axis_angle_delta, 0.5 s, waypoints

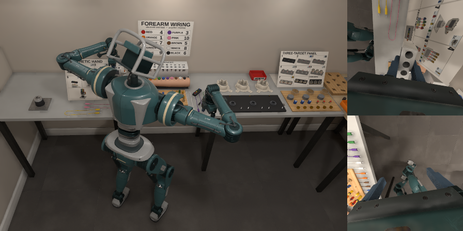R 290 -343 1023, 0 0 -100, -71 -70 0, 110. L 328 381 1061, 0 0 -100, 86 50 0, 30. Base. Camera -821 -616 2120, 65 29 -71, 46 -88 6

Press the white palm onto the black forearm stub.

right position: 0.0 0.0 0.0
left position: 0.0 0.0 0.1; gripper: 0.1
base: -4.0 7.0 0.0
